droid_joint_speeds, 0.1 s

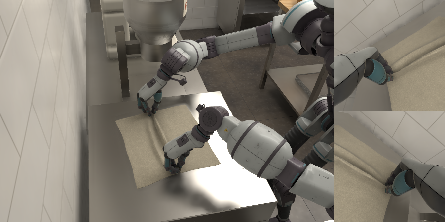R joints 80 30 -53 101 -141 86 -137, 791 -54 1021, -1 1 -100, 99 17 0, 0, tips 21 44 155, 30 62 155, 6 62 155. L joints 90 56 -69 112 47 -80 64, 743 255 1021, 0 0 -100, -99 -17 0, 0, tips 22 -48 154, 30 -65 156, 6 -62 154. Torso joints 487. Camera 923 930 1917, -15 -73 -67, -98 19 1

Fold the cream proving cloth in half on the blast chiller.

[0.00, 0.00, 0.00, 0.00, 0.00, 0.00, 0.00, 1.00, 0.004, 0.013, -0.007, 0.001, -0.021, -0.006, 0.000, -0.013, -0.004, 0.00, 0.00, 0.00, 0.00, 0.00, 0.00, 0.00, 1.00, 0.005, -0.013, -0.005, 0.000, 0.009, -0.005, 0.000, 0.000, 0.000, 0.000]
